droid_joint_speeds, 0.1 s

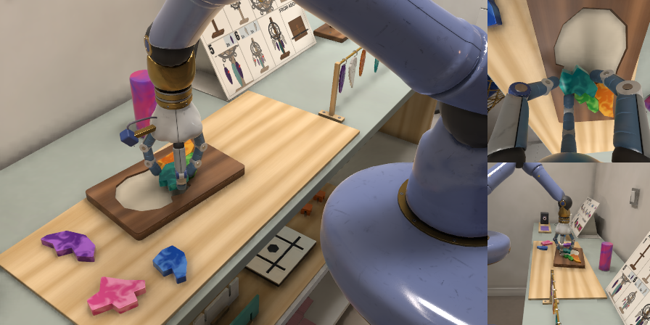R joints -49 49 -49 107 51 48 17, 501 101 61, 0 1 -100, 72 -69 0, 43, tips 0 -25 146, 40 23 147, -16 9 147. Torso joints 530. Base. Camera -28 638 640, 47 -65 -60, -81 -59 0

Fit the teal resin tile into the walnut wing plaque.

[-0.04, 0.01, 0.02, 0.09, 0.06, -0.17, -0.04, 0.80, 0.000, 0.000, 0.000, 0.000, 0.000, 0.000, 0.000, 0.000, 0.000, 0.000, 0.000, 0.000, 0.00]
